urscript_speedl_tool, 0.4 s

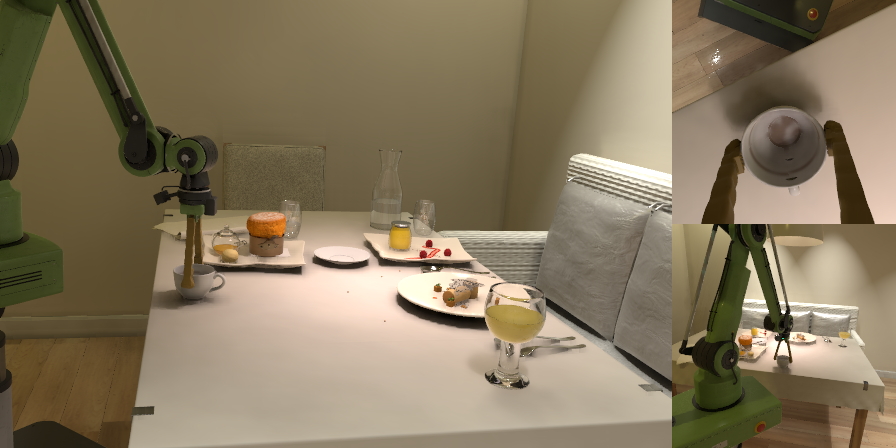R -277 449 1416, 0 100 0, 3 0 100, 91. Camera 499, 1 22 98, 100 -6 0

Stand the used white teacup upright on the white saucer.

speedl(in_tool([-0.003, 0.001, -0.044, 0.00, 0.00, 0.00]), a=5)
rq_move(45)
